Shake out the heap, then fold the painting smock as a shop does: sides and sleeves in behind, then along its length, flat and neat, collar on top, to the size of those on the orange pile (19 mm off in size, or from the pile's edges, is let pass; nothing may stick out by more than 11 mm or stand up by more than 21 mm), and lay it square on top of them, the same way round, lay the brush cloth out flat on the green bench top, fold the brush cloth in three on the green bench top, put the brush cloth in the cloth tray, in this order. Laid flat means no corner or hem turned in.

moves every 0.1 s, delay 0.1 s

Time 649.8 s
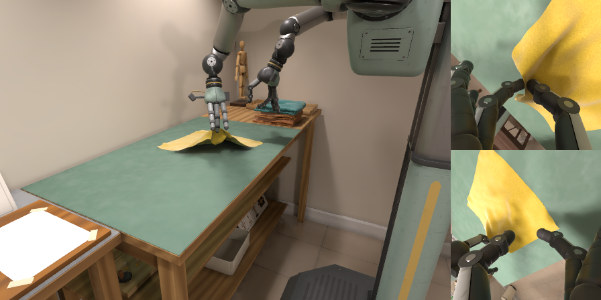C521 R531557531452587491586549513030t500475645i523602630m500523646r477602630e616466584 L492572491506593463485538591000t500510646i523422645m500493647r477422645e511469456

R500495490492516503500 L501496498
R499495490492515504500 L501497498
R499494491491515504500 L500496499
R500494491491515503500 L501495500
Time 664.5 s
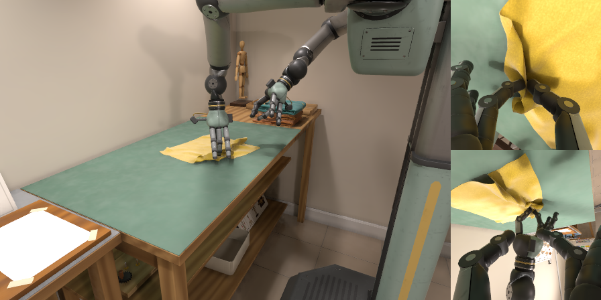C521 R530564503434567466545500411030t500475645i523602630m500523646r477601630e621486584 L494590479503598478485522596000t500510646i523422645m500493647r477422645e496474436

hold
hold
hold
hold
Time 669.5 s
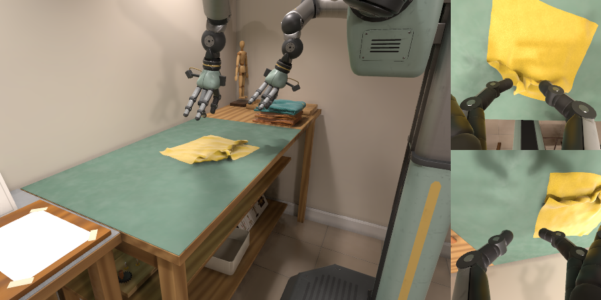C521 R539559522462592510449488415036t500472645i523602630m500526647r477601630e594464577 L485556487489599510548497588036t500528645i523398629m500474646r477397629e493447415

R490518477497493494500 L505521482496488498500
R487522474497492493500 L506525479496487497500
R487521475497491494500 L507525479496487497500
R489521474497491494500 L508524479496486497500
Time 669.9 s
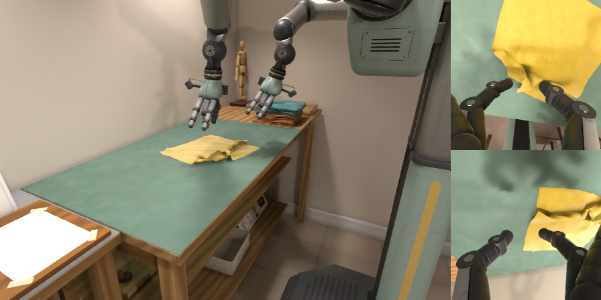C521 R535567513470595503457489410036t500472645i523602630m500526647r477601630e586468573 L487564480492600503533500594036t500528645i523398629m500474646r477397629e492451416

R491521474497492494500 L510524479496486497500
R491521474497492494500 L509525479495486498500
R490522475497491494500e479513483 L508526480495487498500
R489522475496491494500 L507524481496487497500
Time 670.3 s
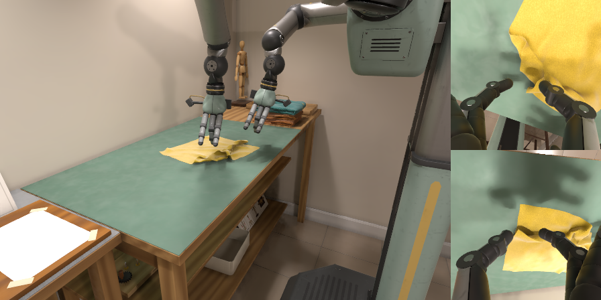C521 R531576503478598496467489406036t500472645i523602630m500526647r477601630e576475567 L490574471495600495515505599036t500528645i523398629m500474646r477397629e490459415

R490521476497493494500 L506521482496487497500
R494512484498496497500 L504513489
R499503494499498499500 L502504496499498500500
hold
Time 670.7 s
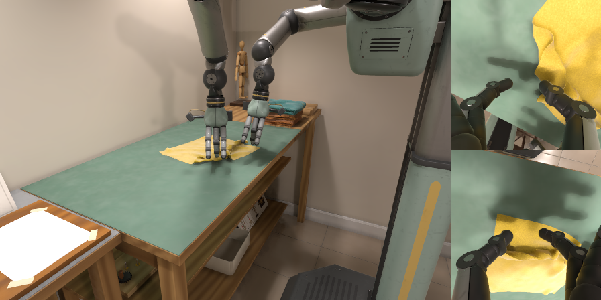C521 R527584493487599490476487404036t500472645i523602630m500526647r477601630e568481559 L492584464501599490498510599036t500528645i523398629m500474646r477397629e489466414

hold
hold
hold
R500499500
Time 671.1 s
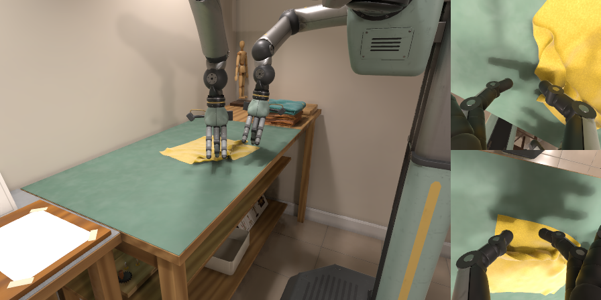C521 R527584494487599490476487404036t500472645i523602630m500526647r477601630e568481559 L493584464500599489498511599036t500528645i523398629m500474646r477397629e489466414

R501499501 L500499500
hold
hold
hold
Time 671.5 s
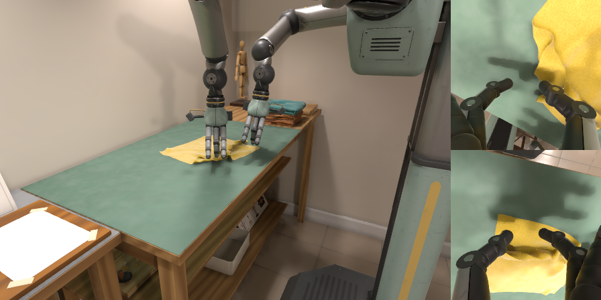C521 R527584494487599490476487404036t500472645i523602630m500526647r477601630e569481560 L492584465500599489498511599036t500528645i523398629m500474646r477397629e489466415

R501505500 L501505499
R501511500 L501511498
R501513499 L501513498
R501513499 L501513498
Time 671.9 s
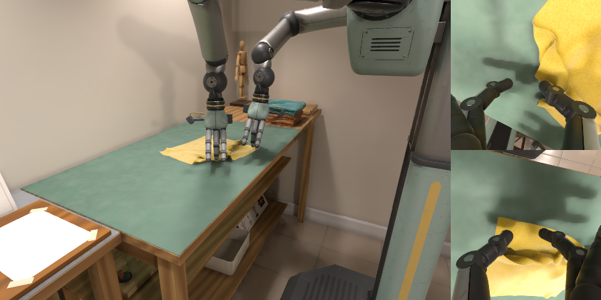C521 R527587494487599490476487404036t500472645i523602630m500526647r477601630e569482559 L492587464500599489498511599036t500528645i523398629m500474646r477397629e489467415

R501510500 L501509499e499514498
R502507500e498503498 L501506499
R502504499 L501505499
R502503499 L501504500
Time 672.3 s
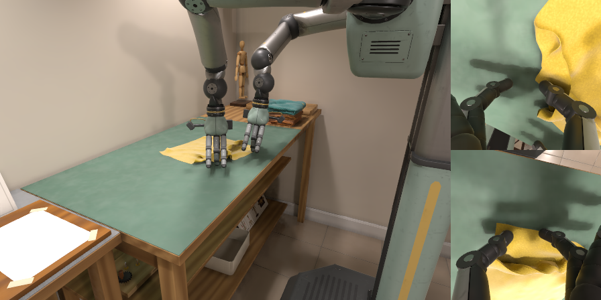C521 R527591494487599490476487404036t500473645i523602630m500526647r477601630e568485559 L493591464500599489498511599036t500528645i523398629m500474646r477397629e488472414

R502504499
hold
hold
R503503499t500499501 L501502495
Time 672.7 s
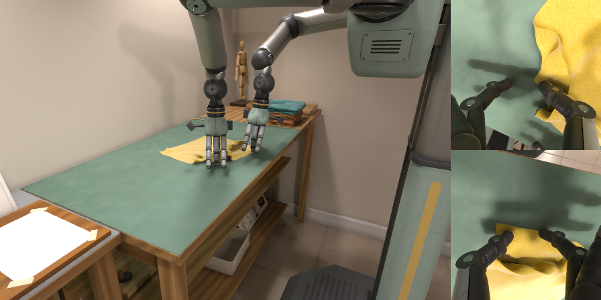C521 R527592494487599491476488404035t500473644i523602630m500526647r477601630e568485558 L492591464500599490498510599035t500527644i523398629m500474646r477397629e488473415

R505503498 L502502491t500502501
R507503497t500498501 L502502488e498506491
R508503497 L502502488
R507503498 L502503489e498509491
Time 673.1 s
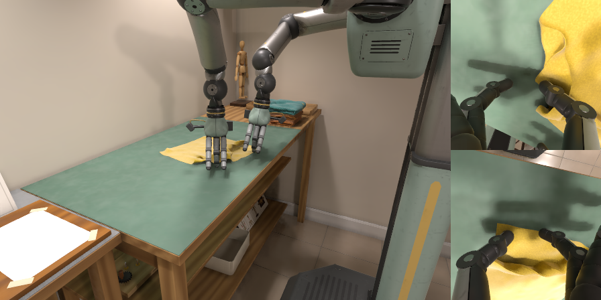C521 R528592494487599491476488404035t500474644i523602630m500526647r477601630e568485558 L493591461500600490498510600037t500528645i523398629m500474646r477397629e488473412

R507504499t500497501 L502503489t500500501
R507503498 L503502488
R506503498 L503502489
R506503498t500496502 L503503489
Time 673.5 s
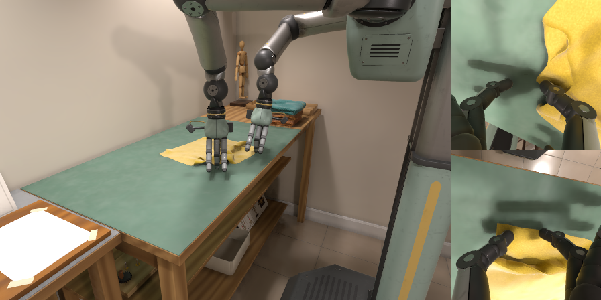C521 R530592493487599491476488404035t500474644i523602630m500526647r477601630e568486559 L493591458500600491498509600038t500529645i523398629m500474646r477397629e487474407

R507503498t500495502 L503503488t500498500
R507503498 L503503488
R507503498 L503503489
R507504498 L503503489t500498500
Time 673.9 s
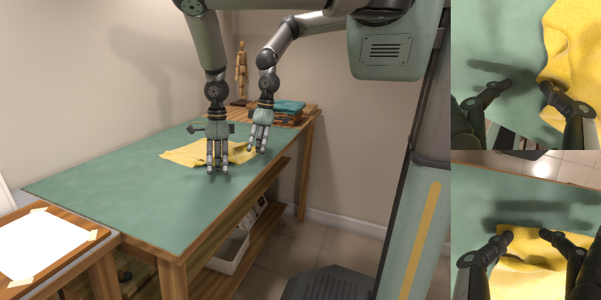C521 R531591492487599491476488404035t500473645i523602630m500526647r477601630e569486559 L494591454500600491498509600037t500529645i523398629m500474646r477397629e487474403

R506504499t500495501 L503502489
R506504499 L502502492t500498500
hold
Lt500498500
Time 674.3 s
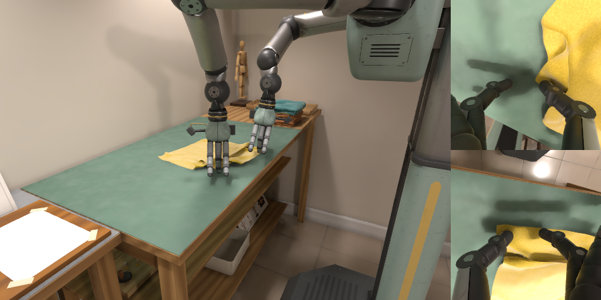C521 R533591492487599491476488404036t500473645i523602630m500526647r477601630e569487559 L494591451500600491498509600036t500528645i523398629m500474646r477397629e486474401

hold
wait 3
L500502494
Rt500495502 L498502491e500507492
L497502489
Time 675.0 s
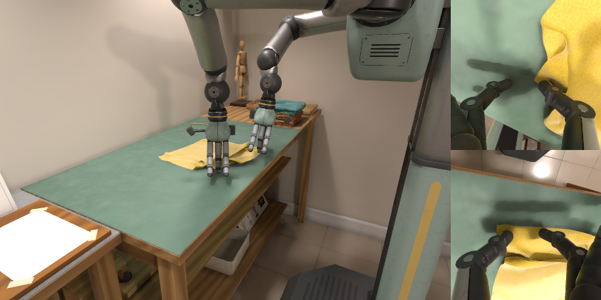C521 R533591492487599491476488404036t500473645i523602630m500526647r477601630e569487559 L494591450500600490498510600036t500527645i523398629m500474646r477397629e486474400

Rt500494502 L497502489e500508490
Re502500500 L497502489
L497502489t500500501e500503493
Re502501500 L496502490
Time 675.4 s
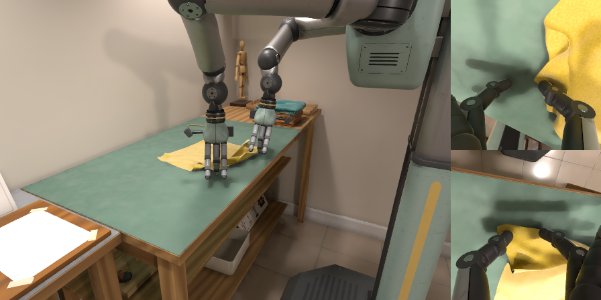C521 R533591492487599491476488404036t500472645i523602630m500526647r477601630e569487560 L493591446500600490498510600035t500527645i523398629m500474646r477397629e486476395

L498502490t500501500e500503494
L498502494t500501500
Rt500496501 Lt500502500
Rt500496501
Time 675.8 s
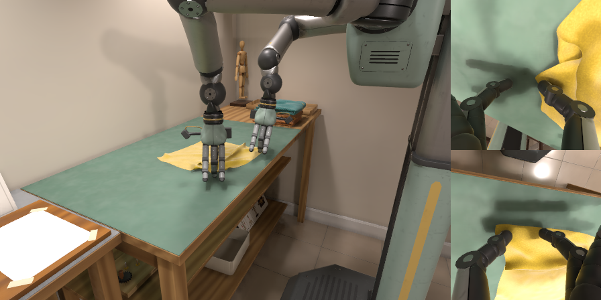C521 R533591492487599491476488404037t500471645i523602630m500526647r477601630e568487559 L491591444500600491498509600035t500526645i523398629m500474646r477397629e486476391

hold
Rt500497501 L501501499
L501497499t500502501
L501492499
Rt500497501 L501488500t500501500
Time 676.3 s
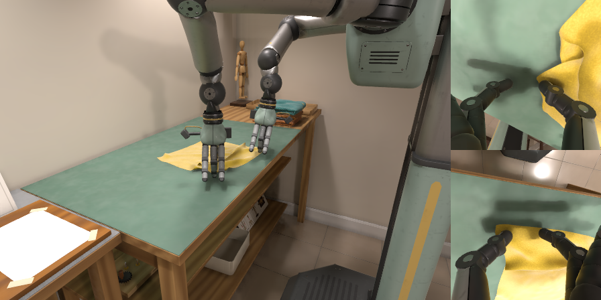C521 R533591492487599491476488404037t500472645i523602630m500526647r477601630e568487559 L491591443500599490498510599037t500528645i523398629m500474646r477397629e486476391

L501487500500501500500t500499500
L501490504501506500500
L501492507502513501500
L501493508502516501500
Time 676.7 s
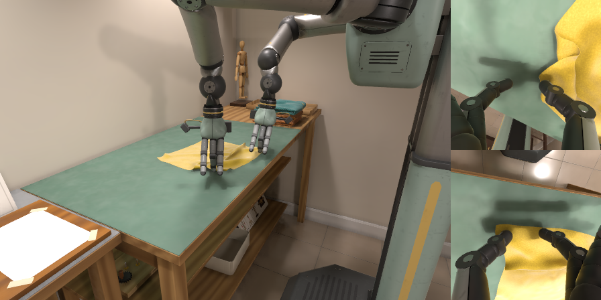C521 R533591492487599491476488404037t500472645i523602630m500526647r477601630e568487559 L491586444499600491505509599036t500528645i523398629m500474646r477397629e487473390

Rt500498501 L501493509502516500500
L500494509502516500500
L500494508502516501500
L501494507503515501500
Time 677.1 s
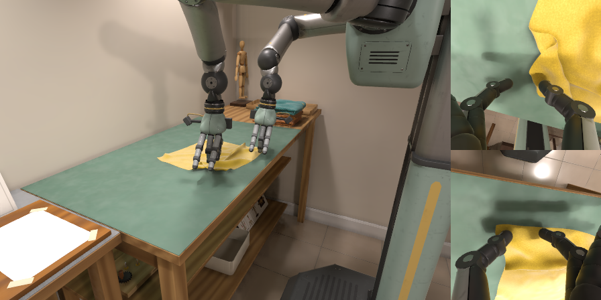C521 R533591492487599491476488404037t500472645i523602630m500526647r477601630e568487559 L491584447497600494526507596036t500528645i523398629m500474646r477397629e487471391

L501494508503515500500
L501494508502516500500
L501494509502516500500
L501494508502516500500e500504497
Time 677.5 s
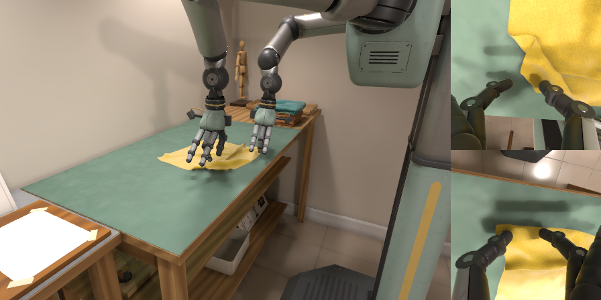C521 R533591492487599491476488404037t500472645i523602630m500526647r477601630e568487559 L491581450496600498549504587036t500528645i523398629m500474646r477397629e487469391

L501494507502515501500
Rt500498501 L501497503502509501500
hold
L500500500
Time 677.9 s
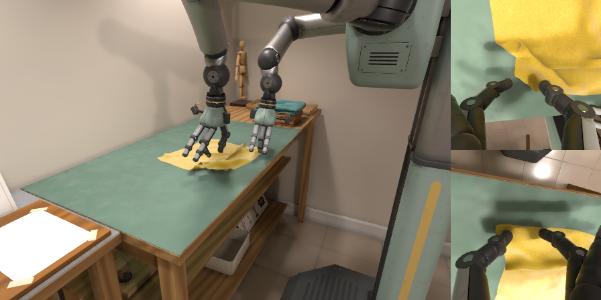C521 R533591492487599491476488404037t500472645i523602630m500526647r477601630e568487559 L491579453495600503566501575036t500528645i523398629m500474646r477397629e487469389

hold
R500502500t500496501m500502500 L500499500t500502500m500498501
R498494501499496500500t500495501m500503500 L498498502t500503500m500497501
R496484503499492501500t500494500 L495497504m500497500
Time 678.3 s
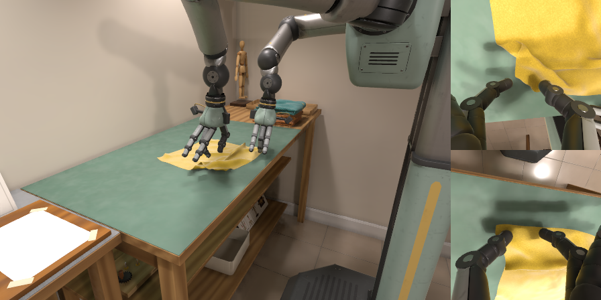C521 R533591492488599491477488403038t500471645i523602630m500527647r477601630e568487559 L491579454495600503566501576037t500528645i523398629m500473647r477397629e487469389

R496478505499491501500t500498500 L494496504
R496479506500491500500t500501499 L494496504
R493485506501488500500 L493496504
R491492507502485500500 L492498505
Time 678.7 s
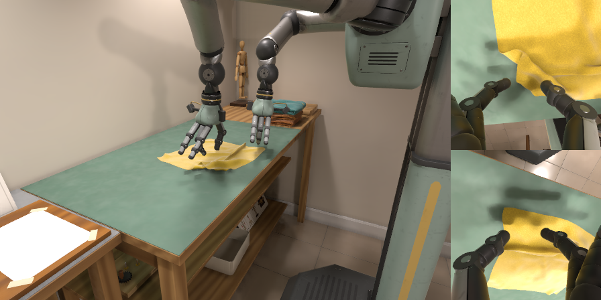C521 R531583494489599489491488401043t500468645i523602630m500529647r477601630e570481562 L487578456495600503565501576042t500530645i523398629m500471646r477397629e487469390

R490495507503484500500t500501500e495489495 L491498506
R489495507503484500500 L491498506
R489495506503484500500 L491498506500500501500
R491496507503484500500 L491499506
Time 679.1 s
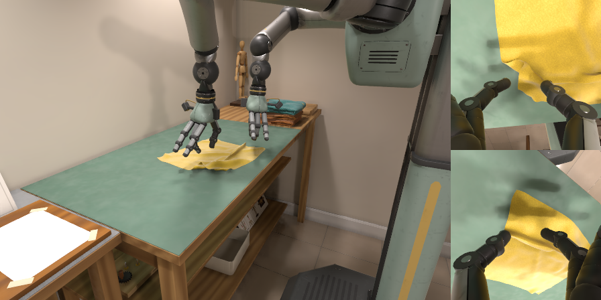C521 R526581498491599490516492402042t500469645i523602630m500529647r477601630e569476560 L483577458495600503565501576042t500530645i523398629m500471646r477397629e487468392

R491495507503484500500 L491498506501500501500
R491495507503484500500 L492498505
R490495507503484501500 L492498505501500501500
R490495507503484501500 L492498506
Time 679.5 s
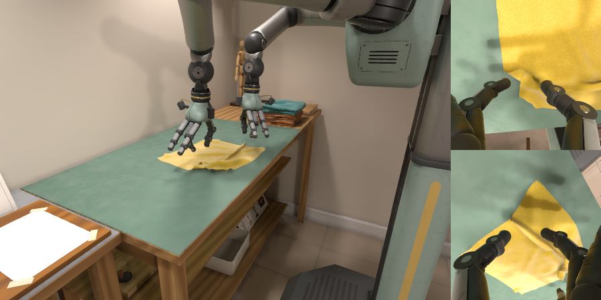C521 R522579500494600492537495407042t500469645i523602630m500529647r477601630e567473558 L479577460494600503565501576042t500530645i523398629m500471646r477397629e487468394

R490496507503484500500 L492499506500500501500
R491496507503484500500e493490490 L491499505
R490496508503484500500 L491498505500500501500
R490495507503484500500 L492497505
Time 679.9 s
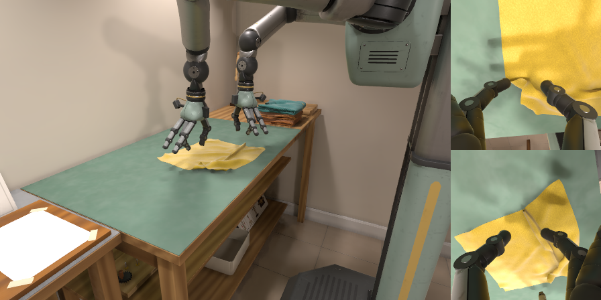C521 R516577504495600496561500421042t500469645i523602630m500529647r477601630e564469555 L474577463493600504565502576042t500530645i523398629m500471646r477397629e487468396

R491495507503484500500 L492498506501500501500
R491495507503484500500 L491498506
R491495507503484500500 L492498506
R491495507503484501500 L491498506500500501500
